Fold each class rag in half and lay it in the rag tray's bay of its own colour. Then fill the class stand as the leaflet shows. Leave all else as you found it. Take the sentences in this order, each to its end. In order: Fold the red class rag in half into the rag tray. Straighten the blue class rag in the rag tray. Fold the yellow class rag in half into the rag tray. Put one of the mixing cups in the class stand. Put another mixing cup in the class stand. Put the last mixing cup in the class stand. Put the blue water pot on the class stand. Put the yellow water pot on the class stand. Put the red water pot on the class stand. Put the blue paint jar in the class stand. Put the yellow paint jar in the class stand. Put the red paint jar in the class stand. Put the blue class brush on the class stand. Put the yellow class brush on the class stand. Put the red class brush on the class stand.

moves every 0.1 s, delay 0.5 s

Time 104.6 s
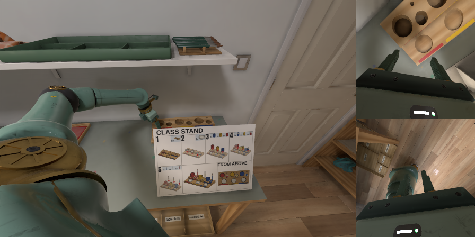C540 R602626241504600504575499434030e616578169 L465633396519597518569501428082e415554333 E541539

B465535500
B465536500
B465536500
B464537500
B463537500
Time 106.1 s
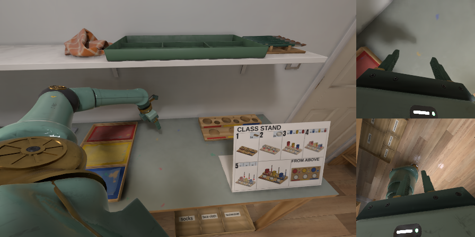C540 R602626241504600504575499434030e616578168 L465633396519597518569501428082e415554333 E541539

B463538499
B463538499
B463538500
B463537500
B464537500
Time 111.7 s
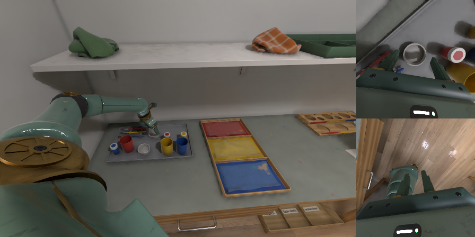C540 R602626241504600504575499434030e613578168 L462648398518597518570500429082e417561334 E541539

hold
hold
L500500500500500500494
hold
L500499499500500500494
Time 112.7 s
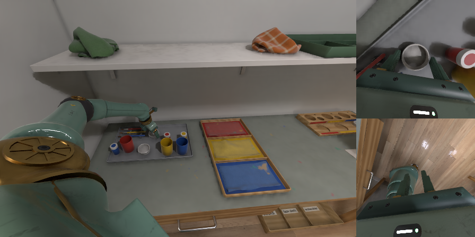C540 R602626241504600504575499434030e613578168 L462654398518597518570500429076e419564335 E541539

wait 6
L500493500
L499485500
L499476500
L499471500
L500473499
L501477500
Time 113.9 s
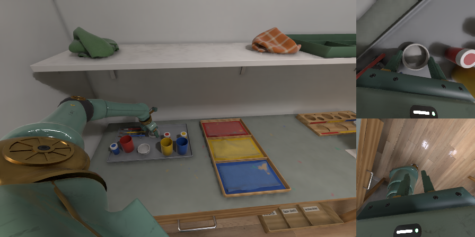C540 R602626241504600504575499434030e613578168 L462654398518597518570500429066e419564335 E541539

L501484500500498500500
L503490499500495500500
L504493498500492500500
L506494498500489500500
L507494497500486500500
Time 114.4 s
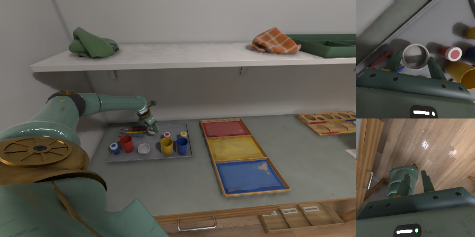C540 R602626241504600504575499434030e613578168 L462642398518597519570501429066e415558334 E541539

L508494496500485500500
L508495496500485500500
L509496496500485500500
L508497496500485499500
L507497496500487500500
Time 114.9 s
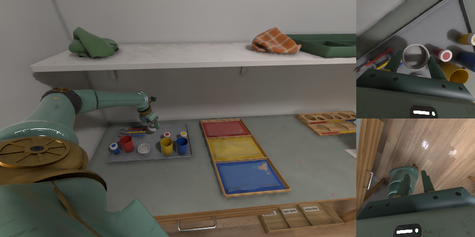C540 R602626241504600504575499434030e613578168 L464636397515597521580501440066e414556333 E541539

L505498497500491500500
L503499498500494500500
hold
hold
L500499500
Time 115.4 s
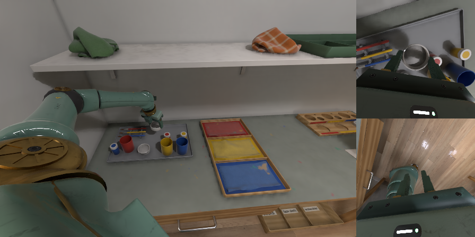C540 R602626241504600504575499434030e613578168 L468634395509597524594500465066e415556334 E541539

hold
hold
hold
B501499500
B503497500
B504496500
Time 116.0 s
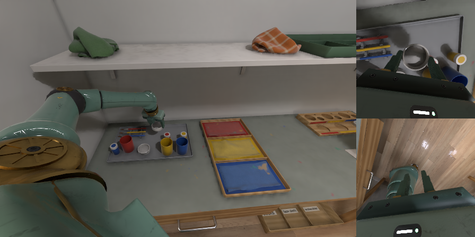C540 R602626241504600504575499434030e613578168 L470634395507597525596500471066e416556334 E541539

B505495500
B506493500
B507492500
B509492500
B510491500
B510489500
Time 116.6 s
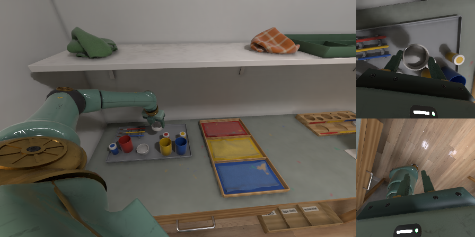C540 R602626241504600504575499434030e613578168 L469634395507597525596500471066e415556334 E541539

B511488501
B513487501
B514486500
B515485500
B516484500
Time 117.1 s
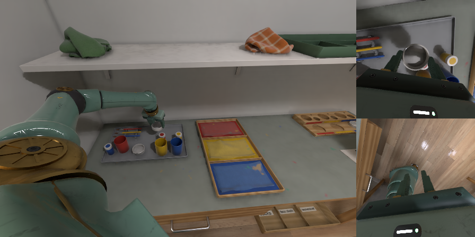C540 R602626241504600504575499434030e613578168 L470634394507597525596500471066e415556334 E541539

B517483500
B517482500
B518481500
B520480501
B521479501
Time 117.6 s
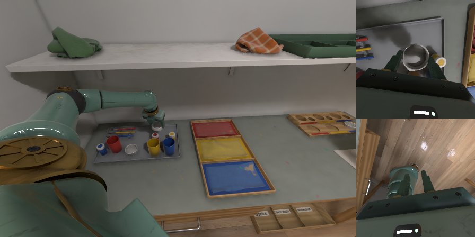C540 R602626241504600504575499434030e612578168 L470634395507597525596500471066e415556334 E541539

B521478500
B522477500
B523476500
B524475501
B525475501
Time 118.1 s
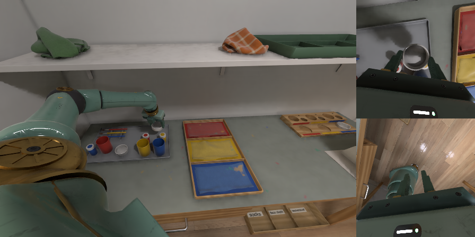C540 R602626241504600504575499434030e612578168 L470634395507597525596500471066e414556335 E541539

B526474500
B526473500
B527472501
B528472501
B528471500
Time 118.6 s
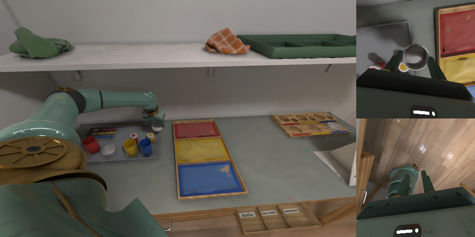C540 R602626241504600504575499434030e613578168 L470634395507597525596500471066e416556335 E541539

B529471500
B529470501
B530469501
B531469500
B531469500
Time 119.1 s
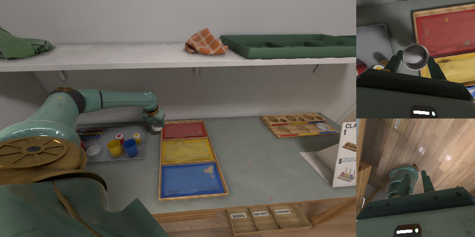C540 R602626241504600504575499434030e613578168 L470634395507597525596500471066e416556334 E541539

B531468500
B531467501
B532467501
B533467500
B533467500
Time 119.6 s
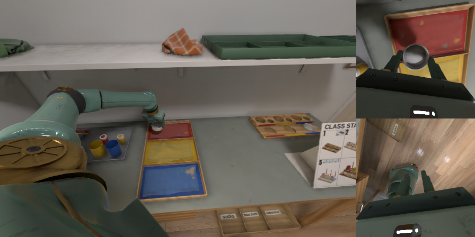C540 R602626241504600504575499434030e611578168 L470634395507597525596500471066e413556334 E541539

B533466501
B533466501
B533466500
B533466500
B534466501
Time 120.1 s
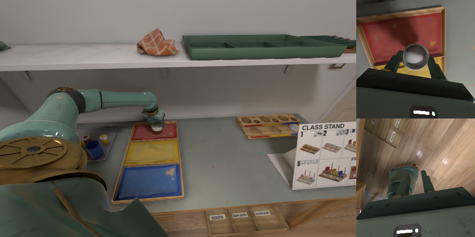C540 R602626241504600504575499434030e611578168 L470634395507597525596500471066e413556334 E541539

B534466501
B533465501
B533465500
B534466500
B534466501
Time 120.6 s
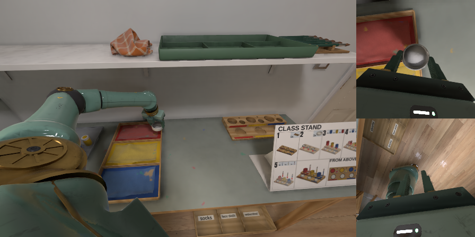C540 R602626241504600504575499434030e611578168 L470634395507597525596500471066e413556334 E541539

B533466501
B533466500
B533466500
B533467501
B532467501
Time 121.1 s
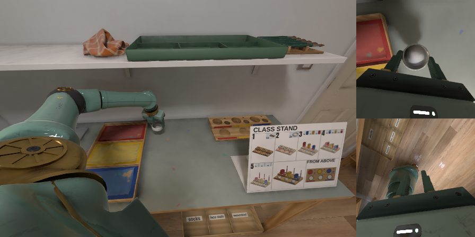C539 R602626241504600504575499434030e611578168 L470634395507597525596500471066e413556335 E541539

B532467501
B532468500
B531468500
B530469501
B530469501
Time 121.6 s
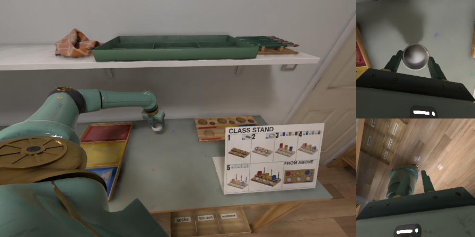C540 R602626241504600504575499434030e613578168 L470634395507597525596500471066e416556334 E541539

B530469500
B530470500
B529471500
B528471501
B527472501
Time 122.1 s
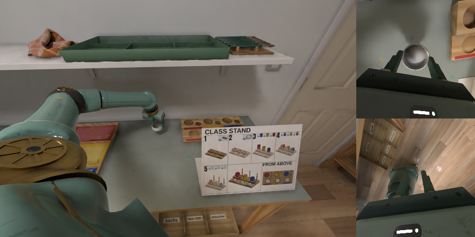C540 R602626241504600504575499434030e611578168 L469634395507597525596500471066e413556334 E541539

B527473500
B526473500
B525474501
B525475501
B524476500
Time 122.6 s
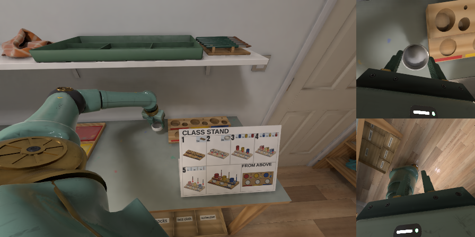C540 R602626241504600504575499434030e611578168 L470634395507597525596500471066e414556334 E541539

B523476500
B522477500
B521478500
B520479500
B520480501
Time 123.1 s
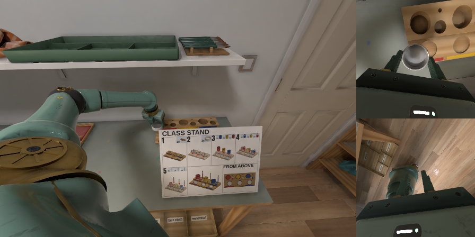C539 R602626241504600504575499434030e612578168 L470634395507597525596500471066e414556335 E541539

B519482501
B517482500
B516483500
B516484500
B515485500
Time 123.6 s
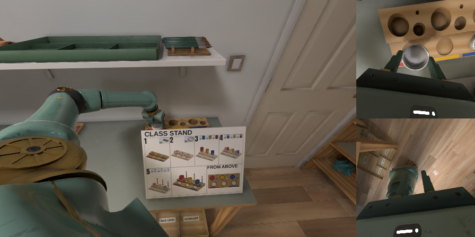C540 R602626241504600504575499434030e613578168 L470634395507597525596500471066e416556335 E541539

B513486501
B512487501
B512489500
B511490500
B509490500
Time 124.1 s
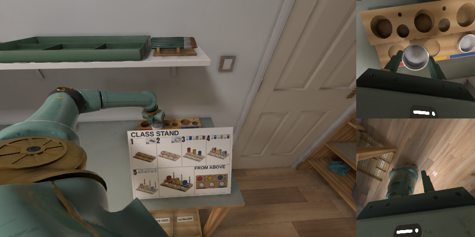C539 R602626241504600504575499434030e612578168 L470634395507597525596500471066e414556335 E541539

B508491500
B507493500
B506494500
B505495500
B503497500
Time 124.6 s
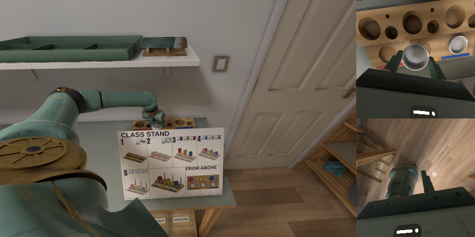C540 R602626241504600504575499434030e612578168 L469634394507597525596500471066e415556334 E541539

B502498500
hold
hold
hold
L501507500
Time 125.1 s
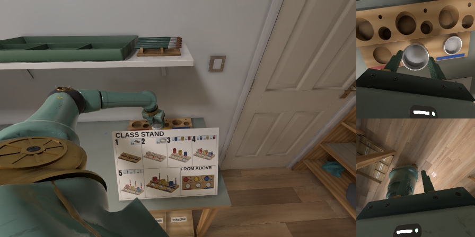C540 R602626241504600504575499434030e613578168 L469634395507597525596500471066e415556334 E541539

L503515501
L504522503
L505524503
L503522501
L500518500
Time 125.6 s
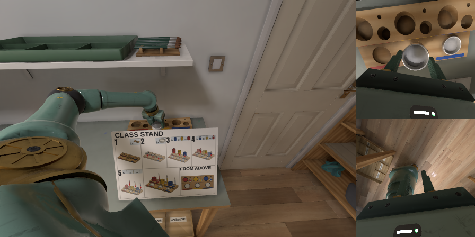C540 R602626241504600504575499434030e613578168 L470634395507597525596500471066e416556335 E541539

L499513499
L500509499
L500505499
hold
hold
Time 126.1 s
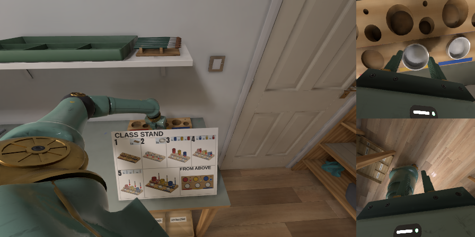C540 R602626241504600504575499434030e613578168 L471646396507597525596500471066e421561336 E541539

hold
L501501500
L502503500
L501504500
L499503500
L499503500
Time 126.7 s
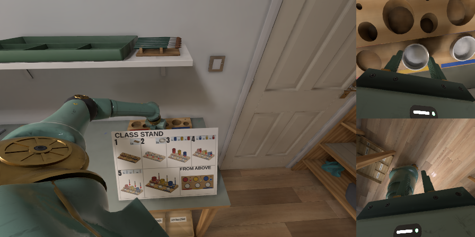C540 R602626241504600504575499434030e613578168 L471650396507597525596500471066e422564336 E541539

L500503499
L500503499
L500504500
L500504500
L500503499
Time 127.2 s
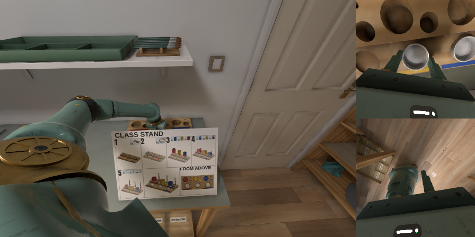C540 R602626241504600504575499434030e613578168 L472651396507597525596500471066e423564336 E541539

hold
hold
L500502499
L500501499500500500516
hold
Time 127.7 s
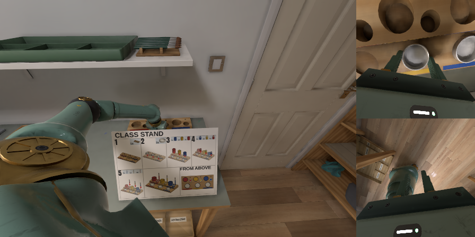C539 R602626241504600504575499434030e613578169 L472653396507597525596500471066e424565336 E541539

L500499500
hold
hold
hold
L500498500
L500491500
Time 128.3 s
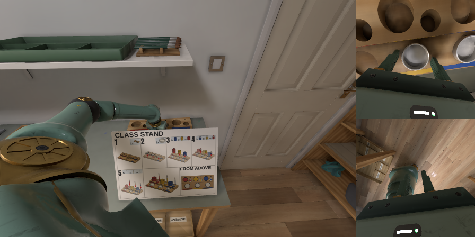C540 R602626241504600504575499434030e613578168 L472654396507596525596500471082e424566336 E541539

L500483500
L500477499
L499476500
L499481500500498500500
L498486499499496500500
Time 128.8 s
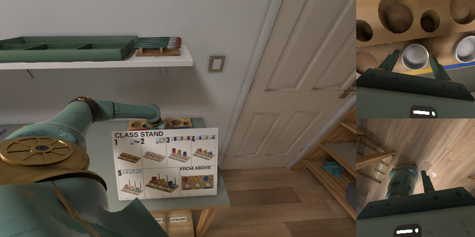C540 R602626241504600504575499434030e613578168 L472653396507596525596500471082e423565336 E541539

L496489497499494500500
L494489497500491500500
L493489496500487500500
L493490496500485500500
L492491495500484500500
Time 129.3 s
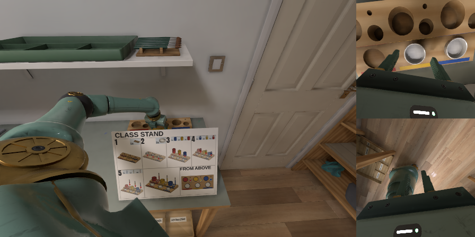C540 R602626241504600504575499434030e613578168 L472642396507596526596500473082e420561336 E541539

L491492494500483500500
L490492493500482500500
L490493493500481500500
L490494493500481500500
L491494493499482500500
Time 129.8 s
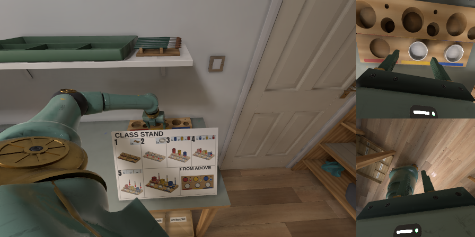C540 R602626241504600504575499434030e613578168 L468636394501596526600500495082e417558335 E541539

L491495494499483500500
L492495494500485500500
L493496495500487500500
L494497496500489500500
L496498497500492500500
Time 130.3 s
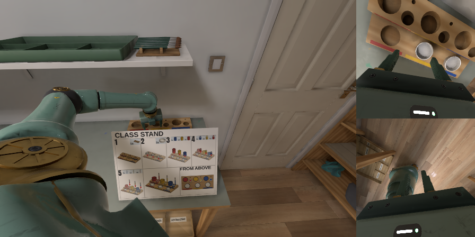C540 R602626241504600504575499434030e613578168 L462632390492597525594500533082e414555333 E541539

L497499498500495500500
hold
hold
L500499499
hold
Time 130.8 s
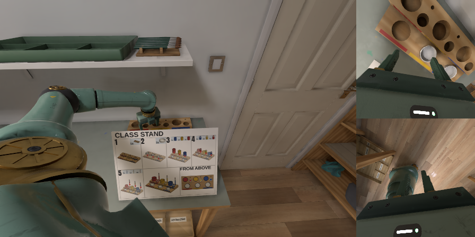C540 R602626241504600504575499434030e613578168 L459631387487597522585500553082e413554333 E541539

hold
B499501500
B498502500
B497503500
B495504500
B493506500
B492508500
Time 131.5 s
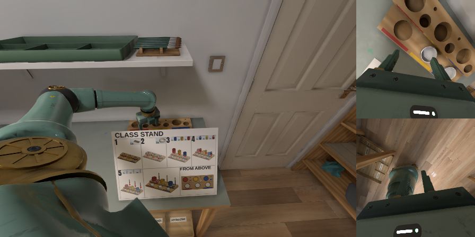C540 R602626241504600504575499434030e613578168 L459630387486597522583500555082e412554333 E541539

L499500500 B490509500
B489510500
B488512500
B486513500
B484514500
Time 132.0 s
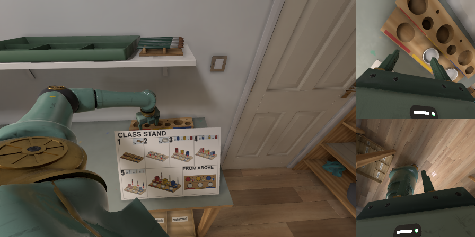C539 R602626241504600504575499434030e614578169 L459630387486597522583500555082e413554333 E541539

B483516499
B482517499
B481518500
B479519500
B478520500
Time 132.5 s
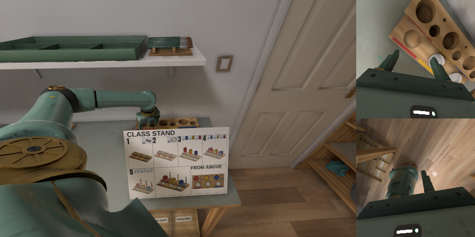C540 R602626241504600504575499434030e614578168 L459630387486597522583500555082e413554333 E541539

B477522500
B475523500
B474524500
B473525499
B472526499
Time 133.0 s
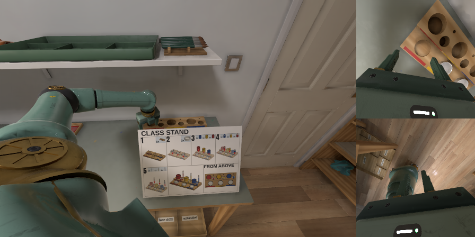C540 R602626241504600504575499434030e613578168 L459630387486597522583500555082e412554333 E541539

B471526500
B470527500
B469529500
B468530500
B467531499
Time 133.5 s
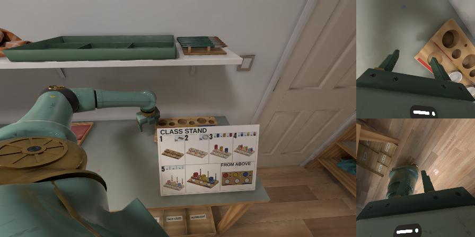C540 R602626241504600504575499434030e615578169 L459630387486597522583500555082e414554333 E541539

B466531499
B466532500
B465533500
B464533499
B463534499
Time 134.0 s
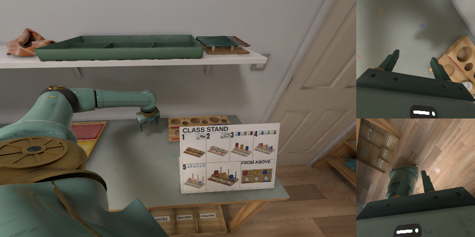C540 R602626241504600504575499434030e616578169 L459630387486597522583500555082e415554333 E541539

B463534500
B463535500
B462536500
B461536499
B461536499
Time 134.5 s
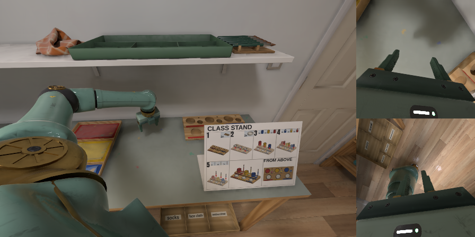C540 R602626241504600504575499434030e616578169 L459630387486597522583500555082e415554333 E541539

B461536500
B460536500
B460537500
B460537500
B460537499
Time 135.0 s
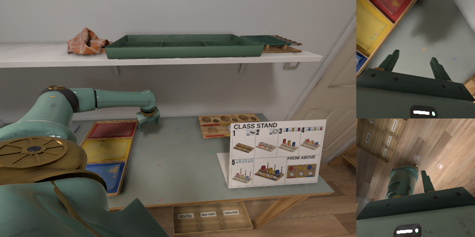C540 R602626241504600504575499434030e616578169 L459630387486597522583500555082e415554333 E541539

B460537499
B460537500
B460537500
B460537499
B461537499
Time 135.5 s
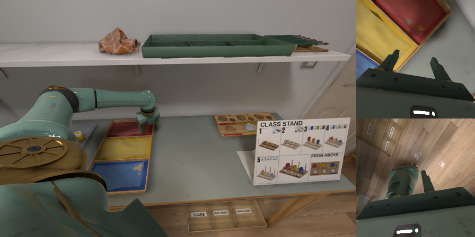C540 R602626241504600504575499434030e617578169 L459630387486597522583500555082e415554333 E541539

B461536500
B461536500
B461536499
B462535499
B463535500
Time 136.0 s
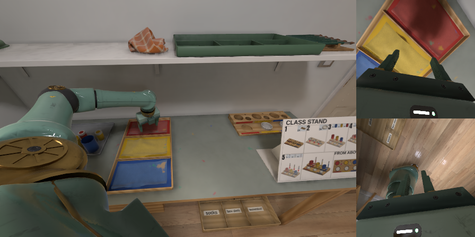C540 R602626241504600504575499434030e616578169 L459630387486597522583500555082e415554333 E541539

B463534500
B463534500
B464533500
B465533499
B466532499
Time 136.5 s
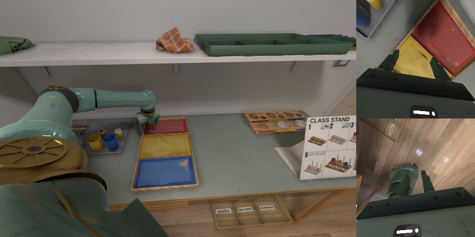C539 R602626241504600504575499434030e616578169 L459630387486597522583500555082e415554333 E541539

B466531500
B467530500
B468530499
B469529500
B470528500
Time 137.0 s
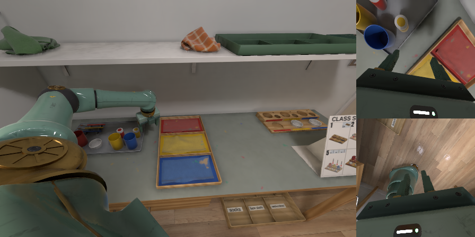C539 R602626241504600504575499434030e616578169 L459630387486597522583500555082e415554333 E541539

B471527500
B472525499
B473524499
B475524500
B476523500
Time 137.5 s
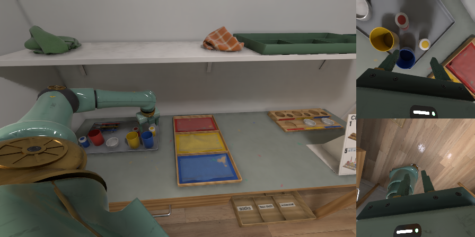C540 R602626241504600504575499434030e616578168 L459630387486597522583500555082e415554333 E541539

B477522500
B478520500
B479519500
B480518500
B482517500
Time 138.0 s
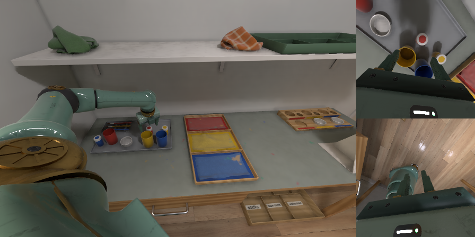C539 R602626241504600504575499434030e615578169 L459630387486597522583500555082e414554333 E541539

B484515500
B485514499
B486513499
B487512500
B489510500
